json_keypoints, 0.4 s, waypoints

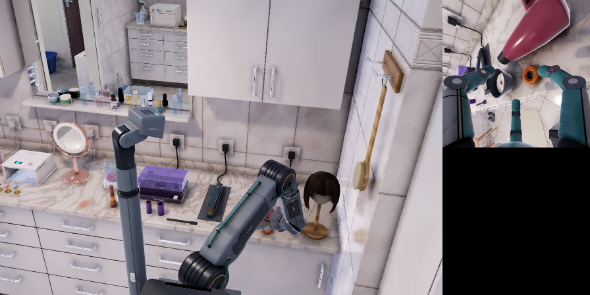R 651 -180 97, 73 35 -59, -53 -26 -81, 83, tips 0 -50 147, 43 25 147, -43 24 147. Camera -821 -194 1267, 86 15 -49, 18 -98 3
{"arm": {"points": [563.8, -222.6, 167.6, 678.4, -166.8, 138.8, 623.9, -193.3, 55.3], "thumb": [0.0, -49.6, 146.6], "index": [42.8, 24.8, 146.6], "middle": [-43.3, 24.5, 147.0]}}

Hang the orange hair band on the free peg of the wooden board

{"arm": {"points": [605.1, -200.9, 108.5, 719.1, -145.3, 78.9, 665.6, -171.4, -3.0], "thumb": [0.0, -49.3, 146.6], "index": [41.8, 23.8, 146.6], "middle": [-42.3, 24.5, 147.0]}}
